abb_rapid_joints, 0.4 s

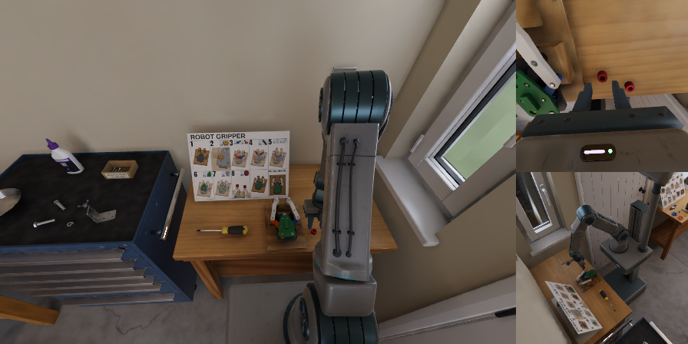R joints 3 35 -13 130 13 25 -26, 384 -94 54, -17 0 -99, -1 -100 0, 35. Torso joints 609. Base. Camera 3 146 770, 68 -3 -73, -5 -100 0
MoveAbsJ [3.2,35.0,-13.2,130.5,12.5,25.3,-25.9], vmax, fine, tool0;
g_MoveTo 34.7;
Set_torso [608.7];
Set_base [0.0,0.0,0.0];

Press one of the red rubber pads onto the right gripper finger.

MoveAbsJ [4.6,38.6,-11.5,129.9,13.5,22.1,-26.6], vmax, fine, tool0;
Set_base [0.0,0.1,0.0];
